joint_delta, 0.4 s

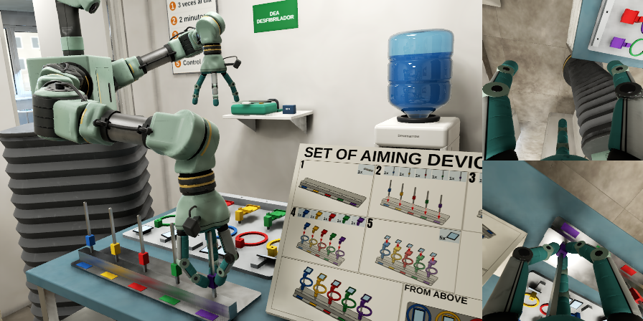R joints 65 75 -72 54 -121 90 -10, 424 -711 66, 8 -8 -99, -79 60 -11, 13, tips 0 -14 146, 12 7 146, -13 7 146. L joints 110 23 -89 102 -109 116 -49, 449 64 307, 0 0 -100, 0 -100 0, 142, tips 0 82 147, 71 -41 147, -71 -41 147. Torso joints 426. Base. Camera 455 -1375 407, 4 98 -21, 100 -6 -6

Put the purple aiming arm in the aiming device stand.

R497500500500502497501504t500498500i502501500m498501500 B500500500
